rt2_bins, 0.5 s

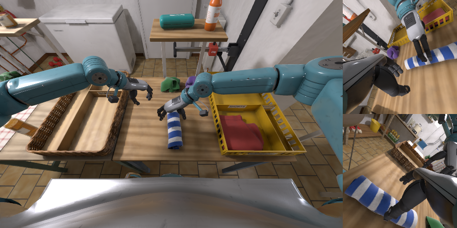R 408 -6 110, 0 0 -100, 0 100 0, 96, tips 15 -10 124, 21 104 125, 4 103 125. L 474 133 163, 0 0 -100, -57 82 0, 40, tips 15 -19 124, 21 -75 125, 4 -74 126. Base. Head 0 57. Camera 127 0 581, 54 0 -84, 0 -100 0

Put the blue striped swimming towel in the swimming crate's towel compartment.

0 135 122 94 128 127 139 0 128 128 128 128 128 128 128 128 128 128 128 128 128 128 128 148 128 128 128 128 128 128 128 128 128 128 128 128 128 128
